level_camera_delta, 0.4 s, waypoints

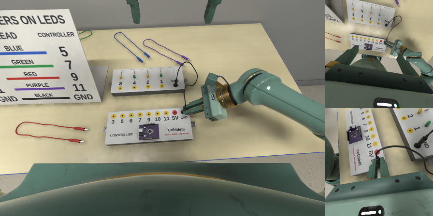R 88 419 180, -71 71 0, 1 0 100, 9. L 17 130 230, 0 100 0, 100 0 0, 110. Base. Head 0 66. Camera 473, 0 91 41, 100 0 0

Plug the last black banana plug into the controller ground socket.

R507493500500500500519 L500500500 B500500500
